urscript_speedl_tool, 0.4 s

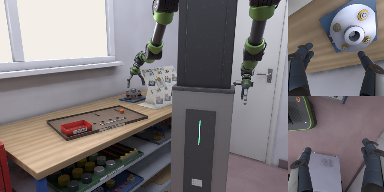R 715 392 1509, 0 100 0, 36 0 93, 126, tips 0 -75 146, 12 74 147, -12 74 147. L -69 321 1778, 3 99 13, -92 8 -39, 116, tips 0 67 146, 12 -66 147, -12 -66 147. Base. Camera 436, 0 23 97, 100 1 0

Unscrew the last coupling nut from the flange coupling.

speedl(in_tool([0.000, 0.000, 0.000, 0.00, 0.00, 0.00]), a=5) # right
rq_move(0) # right
set_thumb([0.000, 0.000, 0.000]) # right
set_index([0.000, 0.000, 0.000]) # right
set_middle([0.000, 0.000, 0.000]) # right
speedl(in_tool([0.025, -0.074, -0.001, 0.07, 0.12, 0.31]), a=5) # left
rq_move(2) # left
set_thumb([0.000, 0.000, 0.000]) # left
set_index([0.000, 0.000, 0.000]) # left
set_middle([0.000, 0.000, 0.000]) # left
set_base([0.000, 0.000, 0.000])
